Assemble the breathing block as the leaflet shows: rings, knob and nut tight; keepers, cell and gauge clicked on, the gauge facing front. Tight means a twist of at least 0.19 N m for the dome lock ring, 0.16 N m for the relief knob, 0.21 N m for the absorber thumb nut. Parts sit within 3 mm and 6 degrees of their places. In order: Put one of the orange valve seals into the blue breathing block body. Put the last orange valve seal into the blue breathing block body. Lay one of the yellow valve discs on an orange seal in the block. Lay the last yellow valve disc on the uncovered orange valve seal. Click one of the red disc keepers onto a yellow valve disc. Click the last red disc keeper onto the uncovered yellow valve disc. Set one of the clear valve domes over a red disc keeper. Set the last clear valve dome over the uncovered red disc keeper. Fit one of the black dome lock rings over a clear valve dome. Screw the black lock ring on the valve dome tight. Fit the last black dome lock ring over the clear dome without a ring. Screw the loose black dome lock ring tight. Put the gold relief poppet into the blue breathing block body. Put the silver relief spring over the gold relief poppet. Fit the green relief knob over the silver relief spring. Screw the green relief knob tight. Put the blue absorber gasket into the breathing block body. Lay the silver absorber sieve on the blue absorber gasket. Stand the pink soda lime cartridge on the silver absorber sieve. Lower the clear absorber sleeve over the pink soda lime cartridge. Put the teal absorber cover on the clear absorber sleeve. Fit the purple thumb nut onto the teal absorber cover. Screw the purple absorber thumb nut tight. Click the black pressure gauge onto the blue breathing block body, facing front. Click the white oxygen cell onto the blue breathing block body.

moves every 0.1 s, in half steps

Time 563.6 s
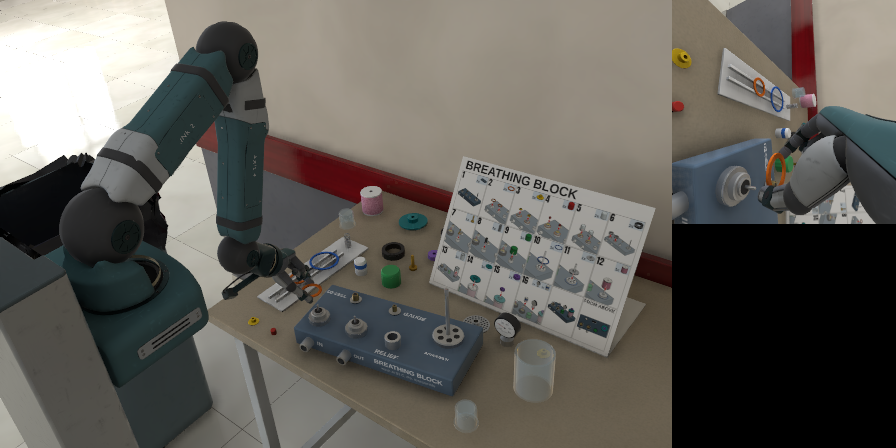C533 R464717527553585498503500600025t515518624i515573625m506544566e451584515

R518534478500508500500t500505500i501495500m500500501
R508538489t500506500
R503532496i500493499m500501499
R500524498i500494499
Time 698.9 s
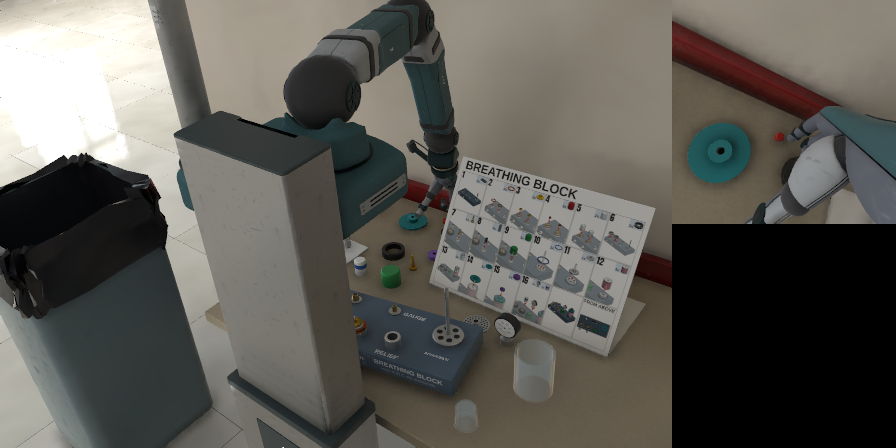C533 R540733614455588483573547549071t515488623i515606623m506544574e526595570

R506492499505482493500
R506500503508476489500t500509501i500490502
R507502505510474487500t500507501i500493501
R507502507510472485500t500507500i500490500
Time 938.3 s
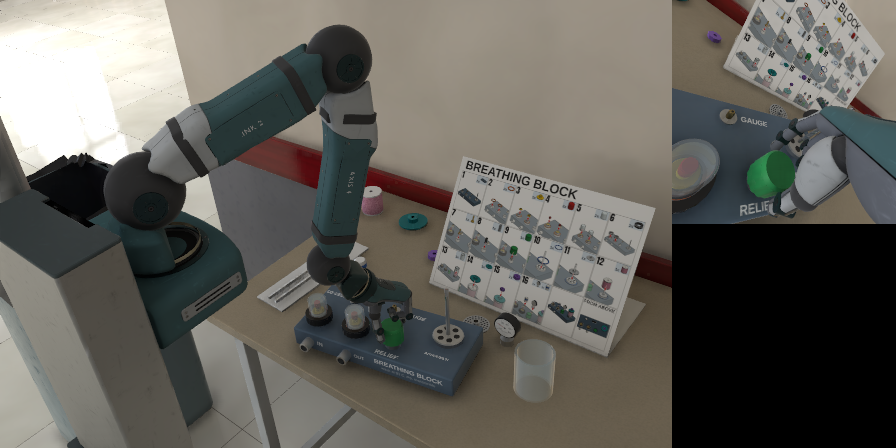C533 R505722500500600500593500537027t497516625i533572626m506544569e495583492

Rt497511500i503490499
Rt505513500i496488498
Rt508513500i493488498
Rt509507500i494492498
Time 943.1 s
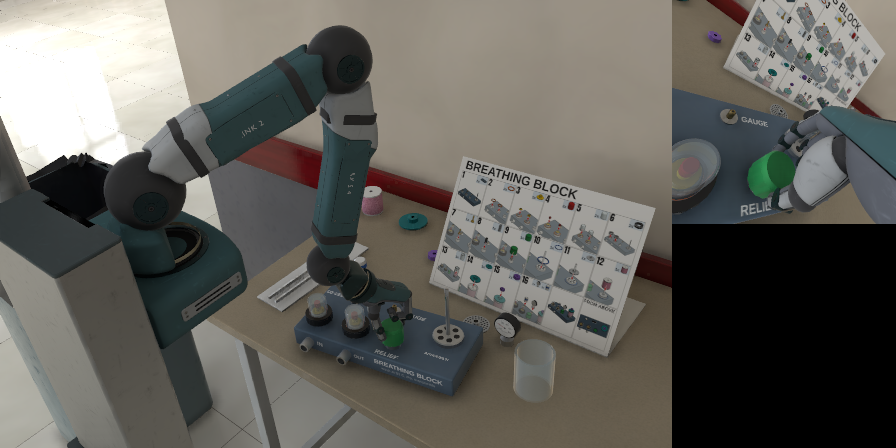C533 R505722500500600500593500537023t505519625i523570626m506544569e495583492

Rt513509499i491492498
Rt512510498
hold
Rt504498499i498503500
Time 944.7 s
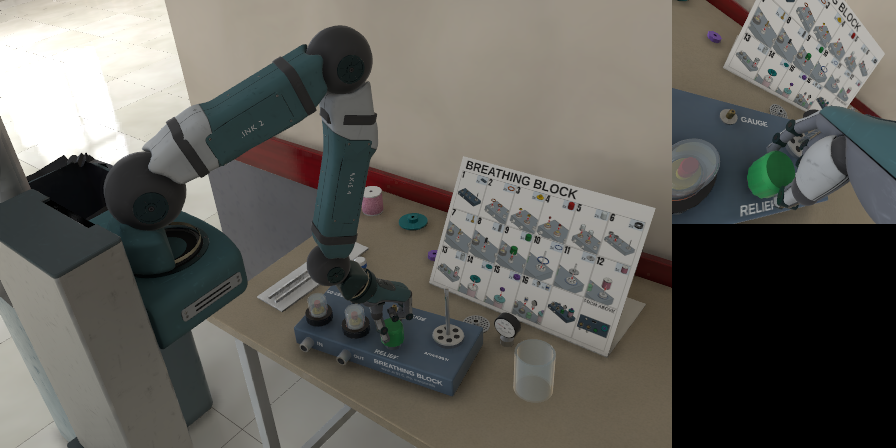C533 R505722500500600500593500537017t498523625i532566625m506544569e495583492

Rt512505500i492494498
Rt513505499i490494498
Rt514506499i490493498
Rt514508499i491492498
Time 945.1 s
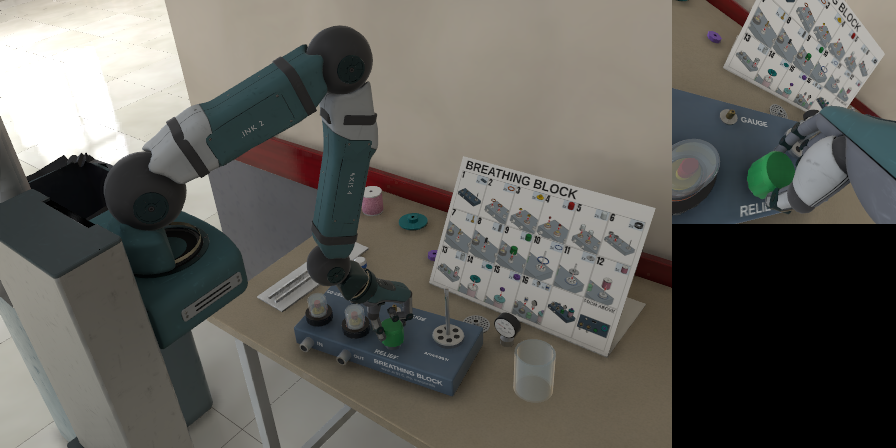C533 R505722500500600500593500537024t507518625i521570626m506544569e495583492

Rt513509499i493491498
Ri496491498
Rt505498500i497502500
Rt503495499i498505500
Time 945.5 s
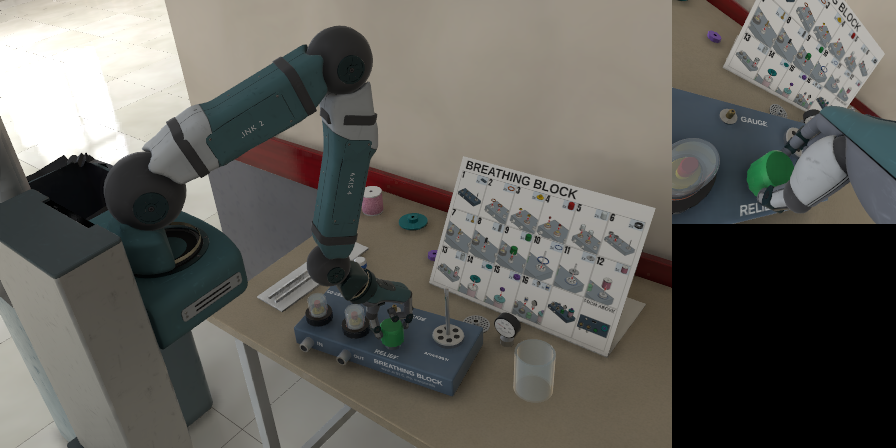C533 R505722500500600500593500537027t515516625i514572626m506544569e495583492

Ri499506500
Rt495497500i504504500
Rt486500500i513500500
Rt480505500i519494500
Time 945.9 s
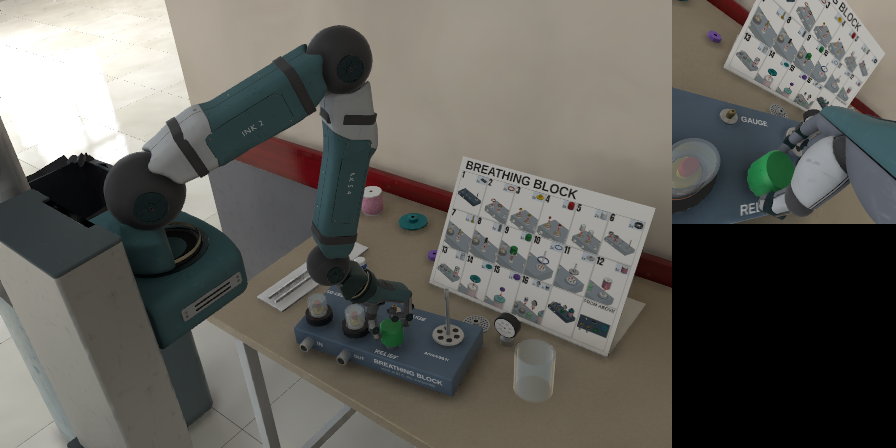C533 R505722500500600500593500537032t507513625i522576626m506544569e495583492

Rt482508500i518492500
Rt491510500i509491499
Rt501512501i500490499
Rt507513500i494488498
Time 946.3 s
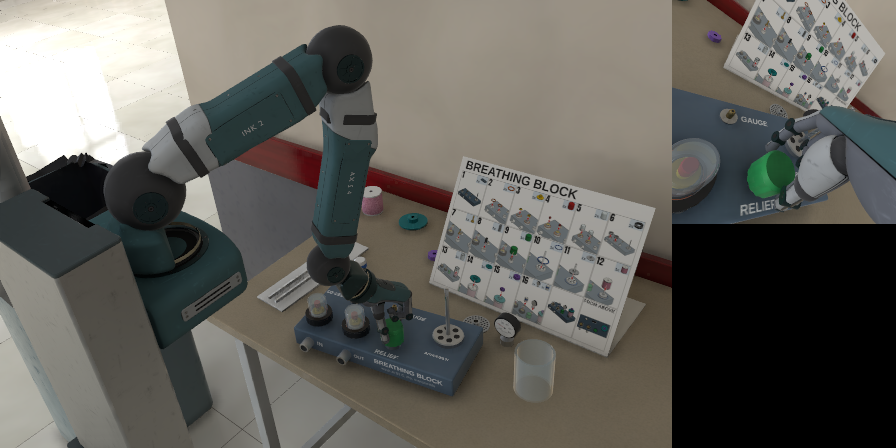C533 R505722500500600500593500537017t496523625i534566625m506544569e495583492

Rt509509500i494490498
Rt509507500i494492498
Rt509506500i493493498
Rt511505500i492493498
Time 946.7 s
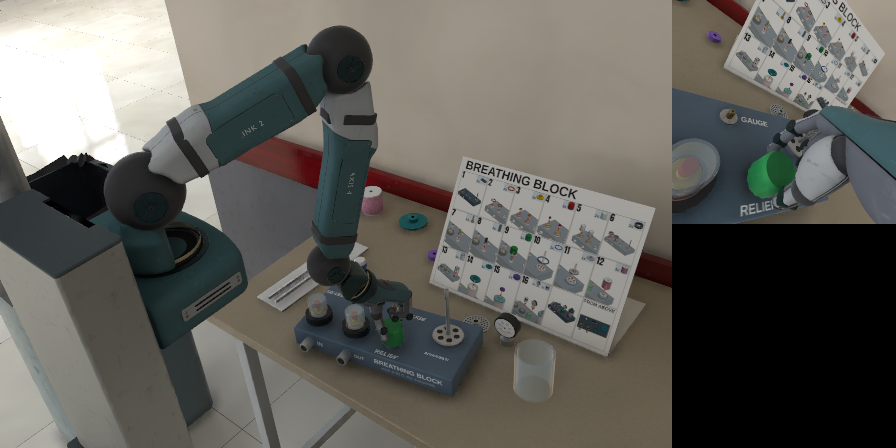C533 R505722500500600500593500537017t498523625i531566625m506544569e495583492

Rt512506499i491494498
Rt514506499i491493498
Rt514508499i490493498
Rt513509499i491492498
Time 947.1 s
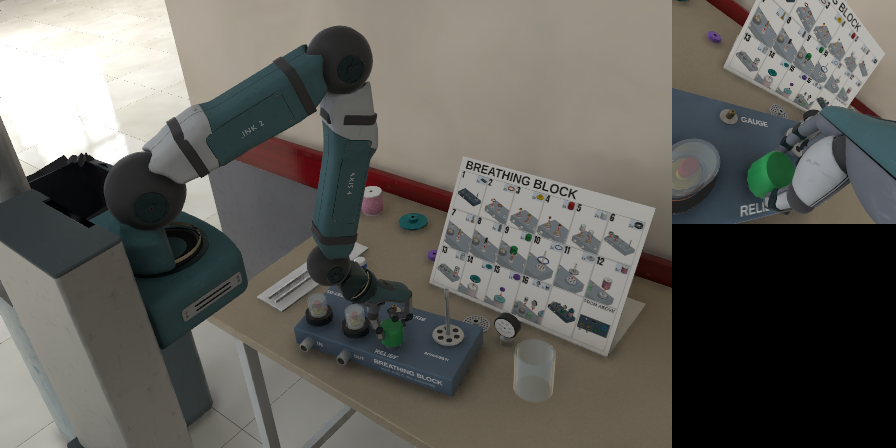C533 R505722500500600500593500537025t508517625i519571626m506544569e495583492

Rt512511498
Rt506500500i496501500
Rt504497499i499503500
Rt503495500i499505500
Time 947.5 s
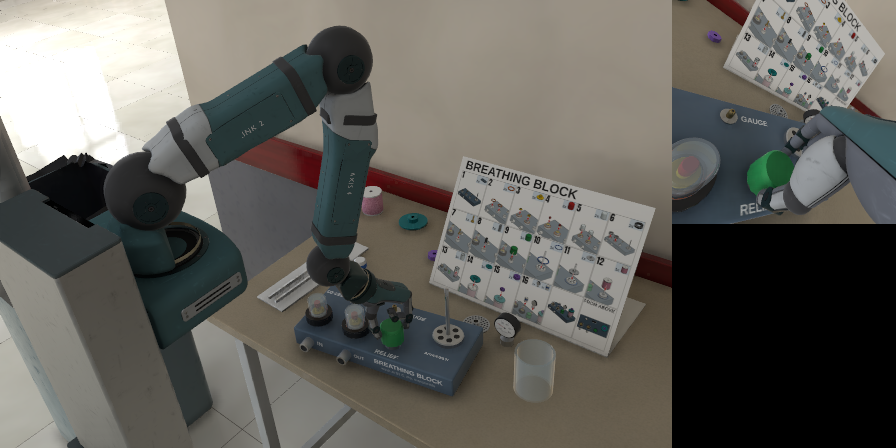C533 R505722500500600500593500537029t515515625i514574626m506544569e495583492

R500500500t499496500i502504500
Rt490499500i509501500
Rt482504500i517496500
Rt480508500i519493500
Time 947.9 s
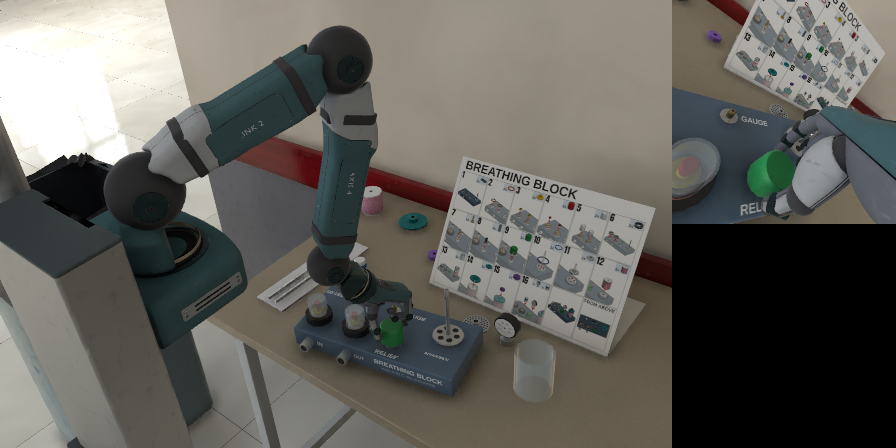C533 R505722500500600500593500537030t503514625i526575626m506544569e495583492

Rt487509500i513492500
Rt496510500i503491499
Rt505513500i496488498
Rt507513500i493488498
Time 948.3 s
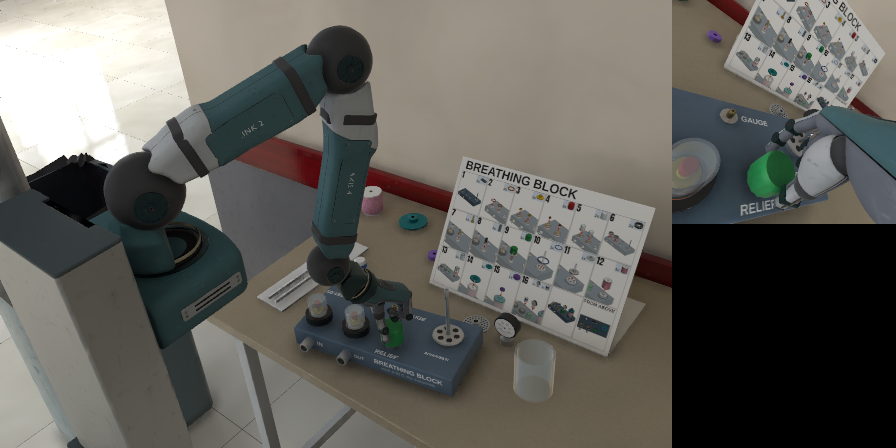C533 R505722500500600500593500537015t496524625i534566625m506544569e495583492

Rt509507500i494491498
Rt509505500i493492498
Rt511505500i493493498
Rt512505499i492494497
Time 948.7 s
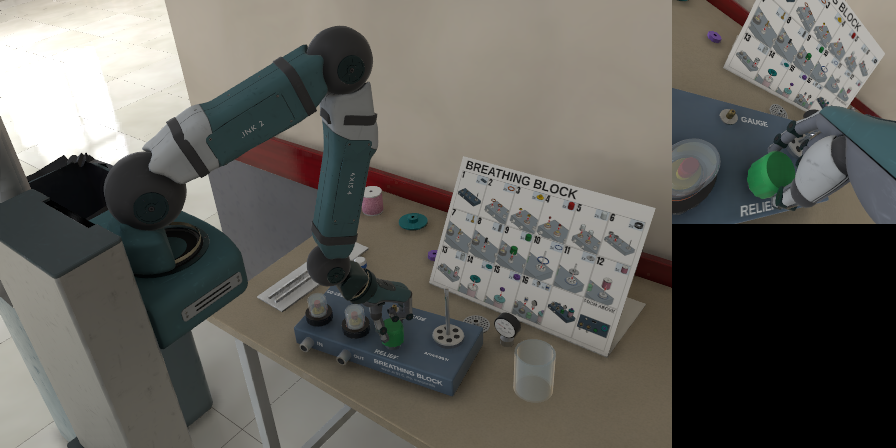C533 R505722500500600500593500537018t500522625i529567626m506544569e495583492

Rt513506499i491494497
Rt514507499i491493498
Rt513508499i491492498
Rt512509498i493491498
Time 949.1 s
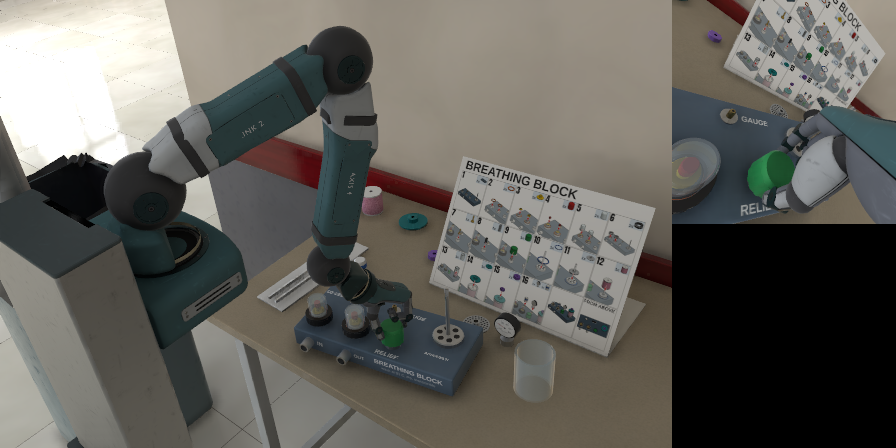C533 R505722500500600500593500537024t511518625i518571626m506544569e495583492

Rt510510498
Rt505497500i497502500
Rt503495500i499505500
Rt500495500
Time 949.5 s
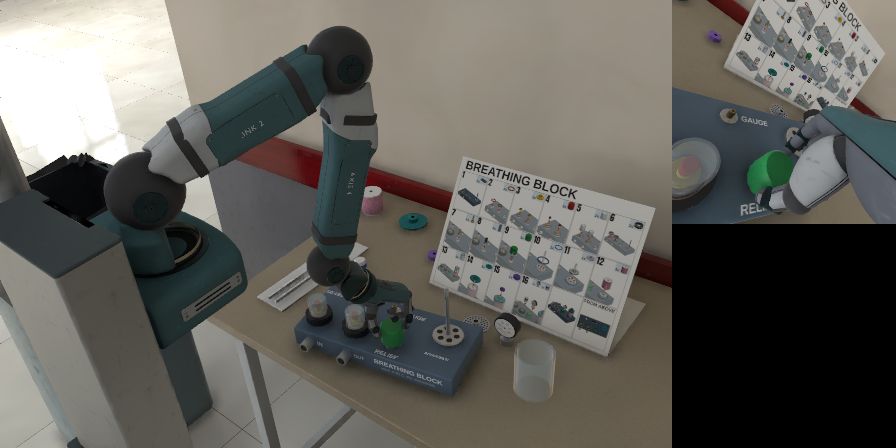C533 R505722500500600500593500537028t516515625i514574626m506544569e495583492

Rt493497500i506503500
Rt484501500i514499500
Rt480506500i519494500
Rt484509500i516492500
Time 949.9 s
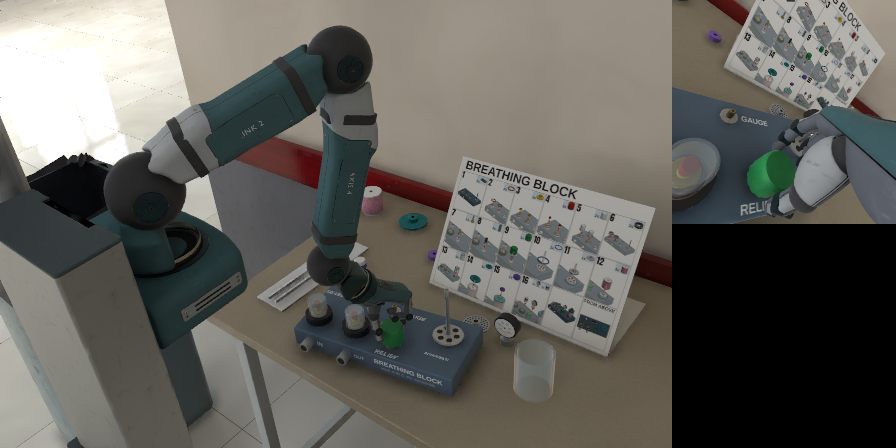C533 R505722500500600500593500537030t502514625i527575626m506544569e495583492

Rt493510500i507491500
Rt502512500i498489499
Rt507513500i494488498
Rt509508500i494491498
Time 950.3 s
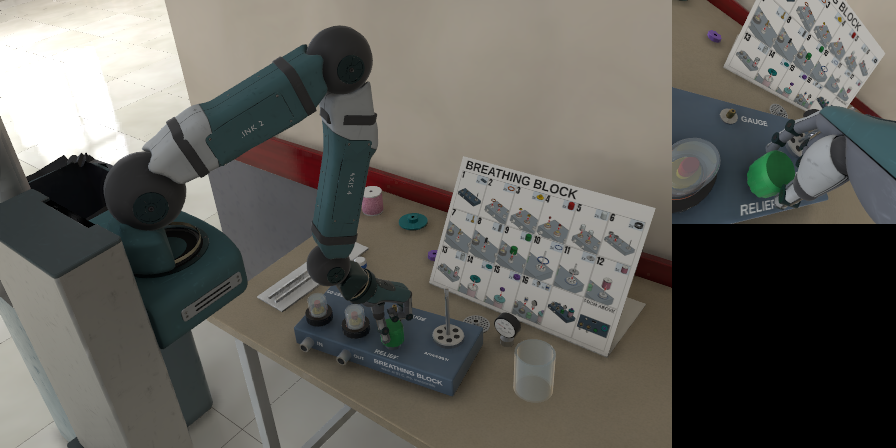C533 R505722500500600500593500537016t496524625i533566626m506544569e495583492

Rt509506500i494492498
R500500500t510506500i493493498
Rt511506500i492493498
Rt513506499i491493497
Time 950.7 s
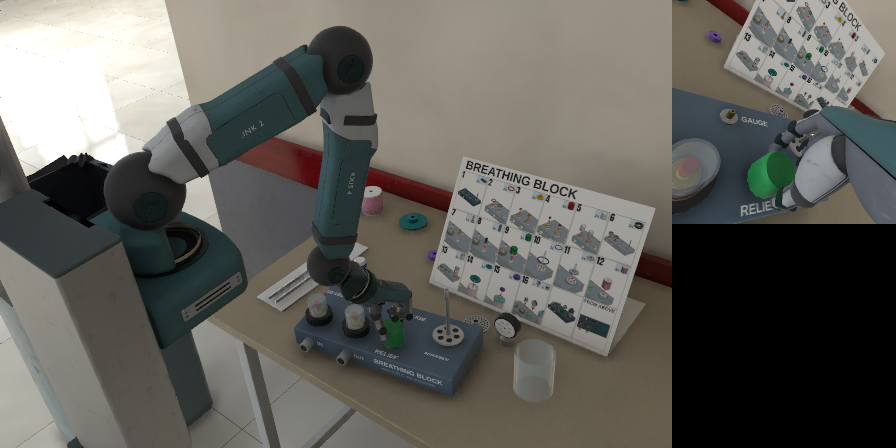C533 R505722500500600500593500537020t500521625i528568626m506544569e495583492

Rt514507499i490493497
Rt515508498i491492497
Rt514509499i492491498
Rt511510498
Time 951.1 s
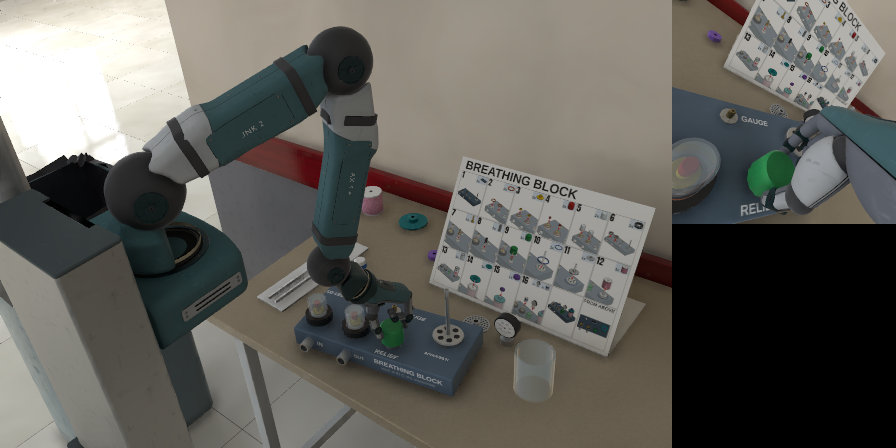C533 R505722500500600500593500537026t512517625i516572625m506544569e495583492

Rt506499500i496501500
Rt504496500i499504500
Rt503495500i499505500
Rt497497500i503503500
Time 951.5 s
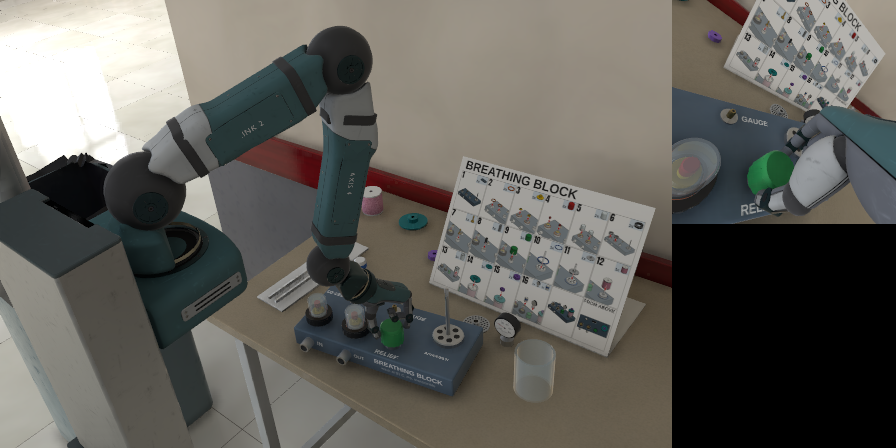C533 R505722500500600500593500537031t516514625i514575626m506544569e495583492

Rt488500500i511500500
Rt481504500i518495500
Rt481508500i519493500
Rt489509500i511492500
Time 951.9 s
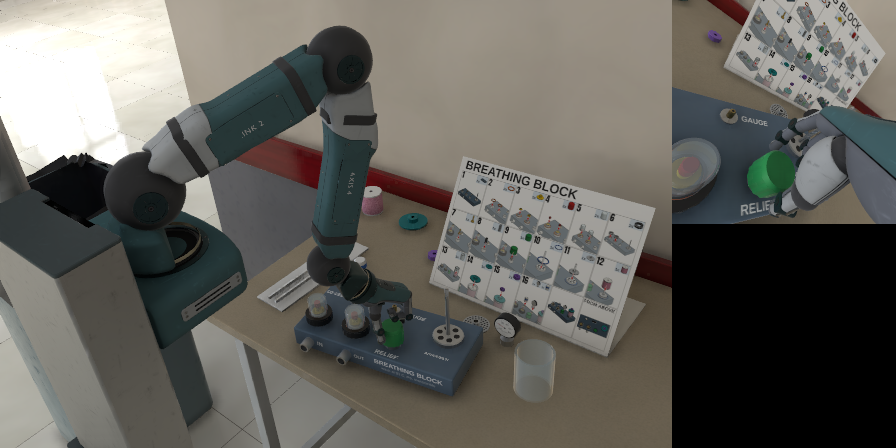C533 R505722500500600500593500537026t496517625i533572626m506544569e495583492

Rt499511500i502490499
Rt506513500i495488498
Rt507512500i493488498
Rt509507500i494492498
